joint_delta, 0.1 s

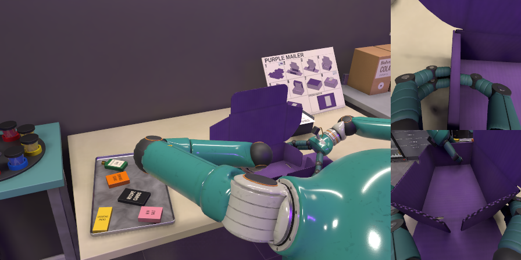R joints 76 67 -59 85 143 -60 2, 525 -121 38, -11 88 -47, 99 12 0, 126, tips 0 -95 131, 12 90 136, -12 89 136. L joints 98 54 -81 125 -143 90 17, 526 105 21, 64 7 -77, 15 -99 4, 9, tips 0 10 127, 12 -16 130, -12 -16 130. Torso joints 380. Base. Camera -347 452 713, 85 -21 -48, -25 -97 -1

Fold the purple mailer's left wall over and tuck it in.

R504498499497499498502500t500501500i500497502m500500500 L485486474493444508519499t500500500i500501500m500501499 T499 B500500500
